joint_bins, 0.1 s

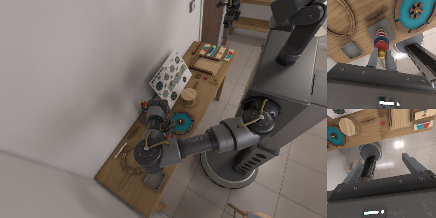R joints 156 53 -126 138 -77 39 168, 340 -347 504, 0 0 -100, 0 -100 0, 110. L joints 90 47 -102 119 -80 -5 -59, 438 311 239, -1 0 -100, -64 -77 0, 21. Torso joints 889. Base. Camera 166 597 1118, 36 -41 -84, -87 -48 -14

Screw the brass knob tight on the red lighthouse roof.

128 128 128 128 128 128 128 255 128 129 128 128 129 129 88 22 128 128 128 128
